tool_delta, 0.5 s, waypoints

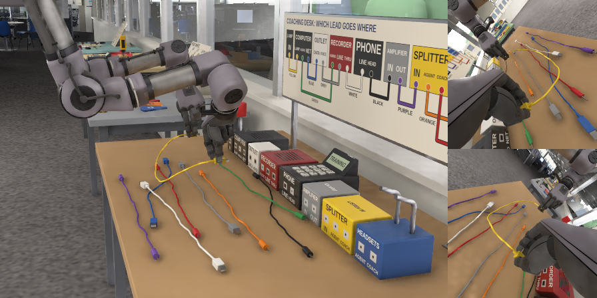R -16 379 1344, 13 99 5, -36 0 93, 10, tips 15 35 124, 22 60 125, 5 59 126, -12 43 56, -28 40 51. L -102 379 1631, 15 99 4, -27 0 96, 10, tips 14 -34 124, 21 -58 126, 5 -59 125, -12 -43 55, -28 -40 51. Base. Camera 1291, 0 26 97, 100 0 0

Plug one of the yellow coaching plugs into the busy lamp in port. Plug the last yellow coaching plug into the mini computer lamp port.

R500499500500500500490t504532486i499483493m500484492r500500500l500500500 L500499500500500500490t506465483i498520491m500516491r500501501l500500500 B563600480
